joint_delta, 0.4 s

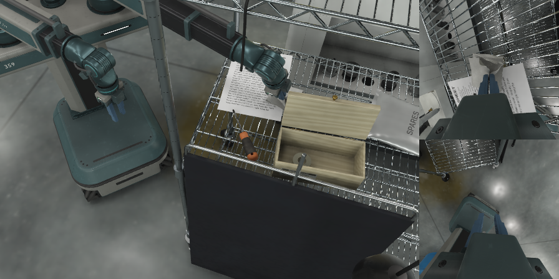R joints -29 19 21 0 -90 0, 432 48 816, -1 0 -100, 50 -87 -1, 24. L joints 25 127 131 -25 -87 10, 615 545 838, -13 41 -90, 53 -74 -41, 2. Torso joints 565. Camera 1213 4 1812, -48 22 -85, 44 90 -1

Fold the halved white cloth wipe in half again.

L503500500511499496498
